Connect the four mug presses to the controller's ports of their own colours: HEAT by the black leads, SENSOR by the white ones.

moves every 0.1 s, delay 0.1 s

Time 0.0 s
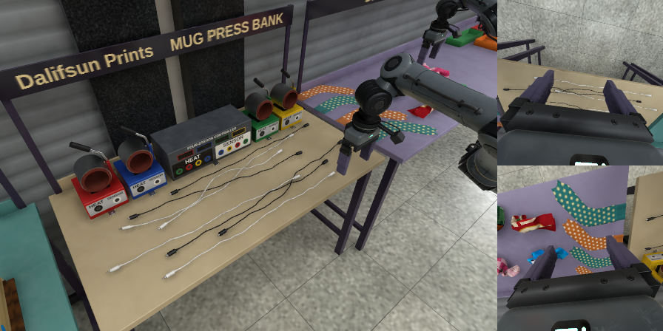C542 R702645593500600500421500439094e706577518 L577650418500600499421500439094e614575352

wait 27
R500496500e500497500 L500496500e500497500
R500491500e500491500 L500491500e500491500
R500485500e500485500 L500486500e500485500
R500481500e500481500 L500481500e500481500
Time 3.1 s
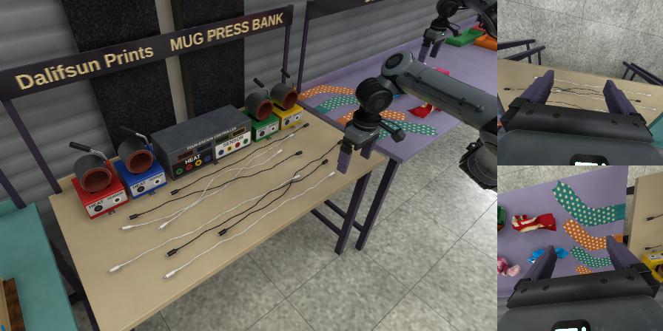C542 R702643593500600500421500439094e706575518 L577648418500600499421500439094e614573352

R500476500e502478500 L500476500e501478501
R500475500e503478501 L500475500e502477501
R500478500e501479500 L500478500e501479501
R500481500e500480500 L500480500e500480500
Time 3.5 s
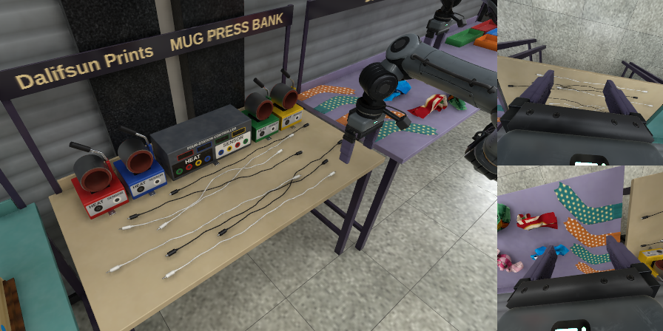C542 R702633593500600500421500439094e707566518 L577638418500600499421500439094e614564352

R500481500e500480500 L500480500e500480500
R500480500e500480500 L500480500e500480500
R500479500e500480500 L500480500e500480500
R500480500e499481500 L500481500e499481500
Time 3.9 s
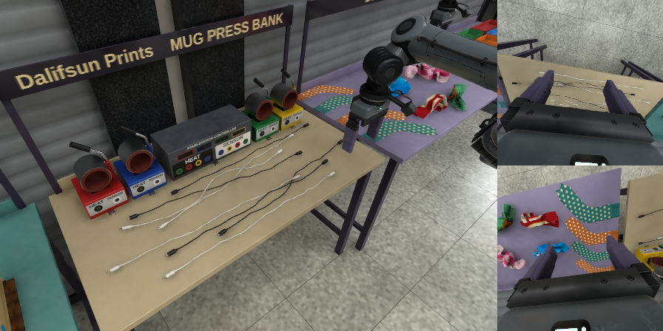C542 R702624593500600500421500439094e707557518 L577629418500600499421500439094e615555353

R500481500e500481500 L500481500e499481500
R499481500e500480500 L500480500e500480500
R500481500e500480500 L500480500e500480500
R500480500e500480500 L500480500e500480500
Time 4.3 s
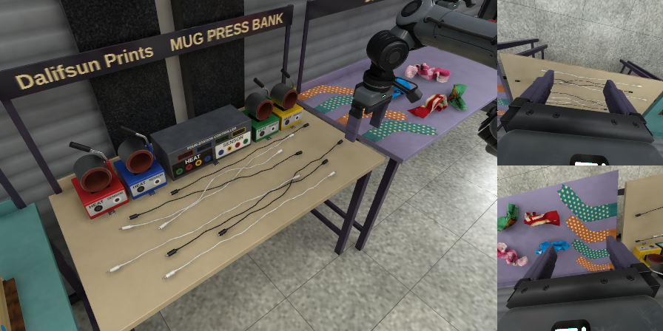C542 R702615593500600500421500439094e707548518 L577620418500600499421500439094e614546353

R500480500e500480500 L500481500e500480500
R500480500e500480500 L500481500e500480500
R500480500e500480500 L500480500e500480500
R500482500e499481500 L500482500e499481500
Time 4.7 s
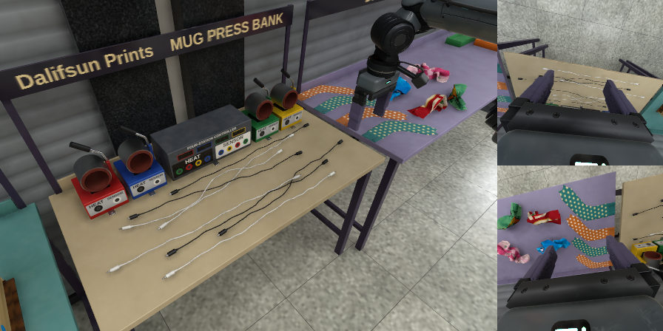C542 R702606593500600500421500439094e707539518 L577611418500600499421500439094e614537353

R500487500e496483500 L500487500e497483499
R500493500 L500493500
hold
hold
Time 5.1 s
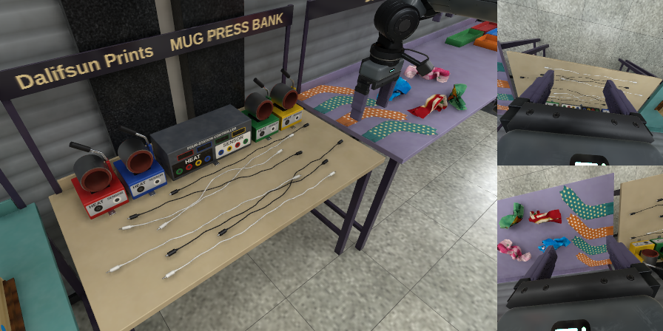C542 R702600593500600500421500439094e706532518 L577605418500600499421500439094e614530352

hold
hold
hold
B501501499
B505505497
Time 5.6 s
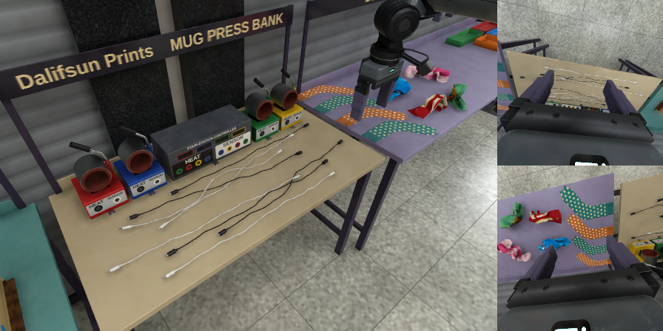C542 R702601593500600500421500439094e706532518 L577605418500600499421500439094e614530352

B510511494
B515518491
B521524487
B526529484
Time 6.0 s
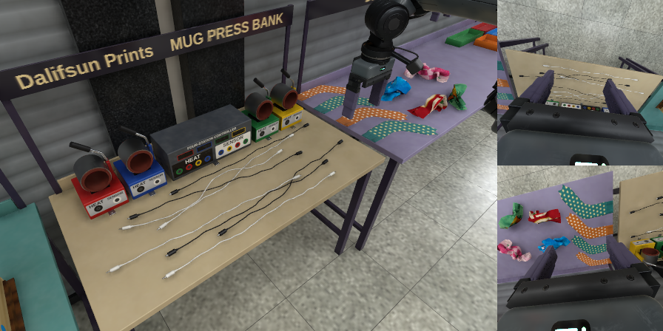C542 R699600593500600500420500441094e702532519 L571605421500600499420500440094e607530354

B531534482
B535539479
B538542477
B541545476
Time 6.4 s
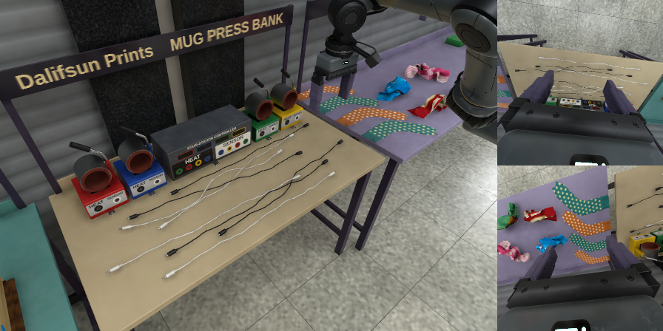C542 R688600595500600500416500445094e687532521 L550605431500600499417500445094e583530362

B544547474
B545549473
B546550472
B546550472
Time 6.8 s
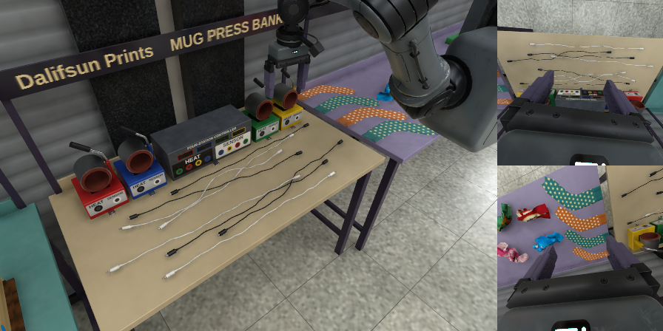C542 R673600600500600500412500452094e666532525 L523605446500600499413500451094e549530375

B546550472
B545549473
B543547474
B540544476
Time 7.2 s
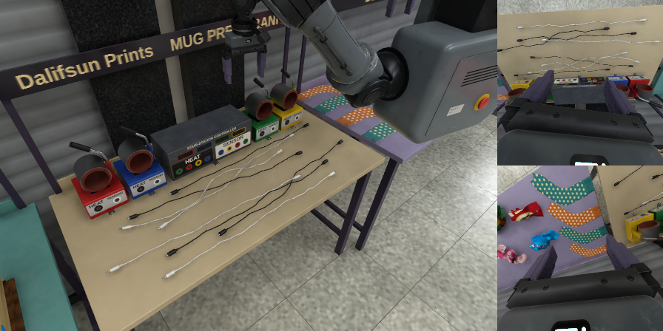C542 R658600605500600500408500460094e644532532 L495605465500600499409500459094e515530393

B537541478
B533537480
B529532483
B525527485
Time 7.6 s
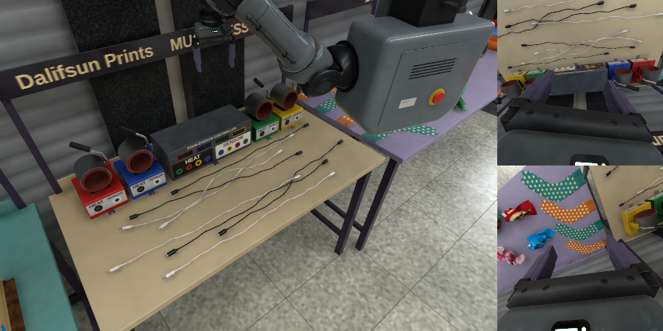C542 R645600611500600500406500466094e627532538 L473605483500600499406500466094e488530409

B520522488
B514516491
B508510495
hold
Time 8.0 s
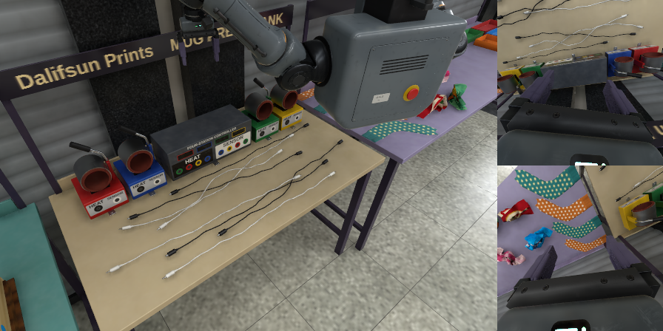C542 R639600614500600500405500470094e617532543 L461605493500600499405500469094e474530418

hold
hold
hold
hold
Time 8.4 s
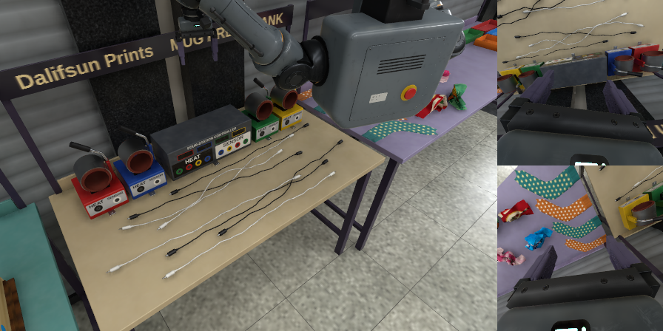C542 R639600614500600500405500470094e617532543 L461605494500600499405500470094e473530419

L501507500501500500500e502499498
L502516501502501501500e503499497
L504526500503502501500
L505535500504502501500
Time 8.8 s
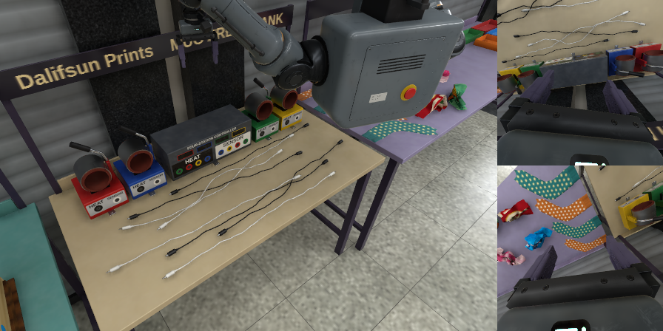C542 R638600614500600500405500470094e616532543 L461609494499600501405500470094e474530418

L506543502505503501500
L507547503505504501500e482524496
L509548503505504502500e480528498
L509548504506504502460
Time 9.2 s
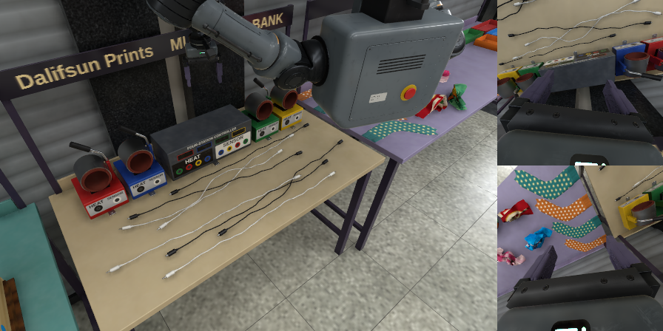C542 R638600614500600500405500470094e616532543 L463624494498600507403500474094e466540416

L510548505506504501460
L511548505505505501460
L511548506505506501500
L511548506506506501460
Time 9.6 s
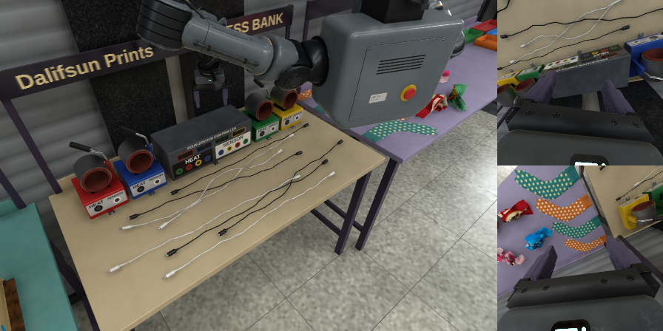C542 R638600614500600500405500470094e617532543 L468649497497599516402500481080e457553417

L514546507506506501465
L516545508505507501500
L518544510505508501500
L521543512505510500500
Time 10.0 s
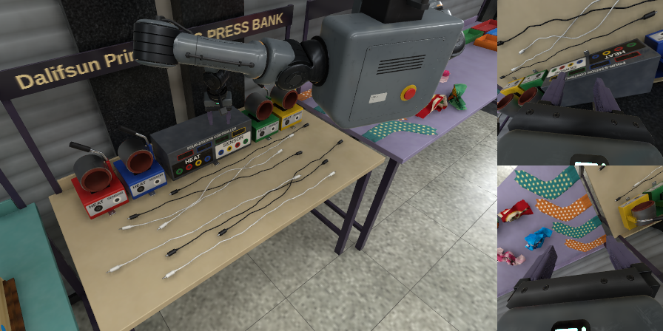C542 R638600614500600500405500470094e617532543 L474670500498597524400500491054e450567423

L526538516504512500500
L532532520503513500500
L536527524503514500500
L538523526503515500500
